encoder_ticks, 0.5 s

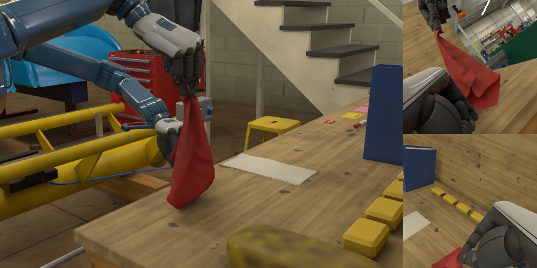R joints 87 66 -70 114 60 -83 82, 758 -372 1170, 18 23 -96, 86 -51 4, 0, tips 22 55 178, 24 74 179, 9 64 89, -14 61 79, -31 60 72. L joints 67 20 -89 88 49 -9 21, 746 -247 906, 23 -55 -80, -32 74 -60, 0, tips 30 -63 114, 24 -68 177, 9 -62 106, -14 -57 94, -32 -55 85. Torso joints 380. Camera 681 -1382 1345, 10 96 -28, 99 -11 -1
3034,2799,1251,3349,2729,1107,2979,0,22,55,178,24,74,179,9,64,89,-14,61,79,-31,60,72,2811,2273,1032,3054,2603,1943,2282,0,30,-63,114,24,-68,177,9,-62,106,-14,-57,94,-32,-55,85,380

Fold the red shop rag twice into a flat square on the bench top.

3041,2799,1258,3342,2744,1103,2956,0,22,68,174,26,62,174,9,64,89,-14,62,79,-31,60,72,2811,2273,1032,3054,2603,1942,2282,0,30,-63,114,24,-68,177,9,-62,106,-14,-57,94,-31,-55,85,380
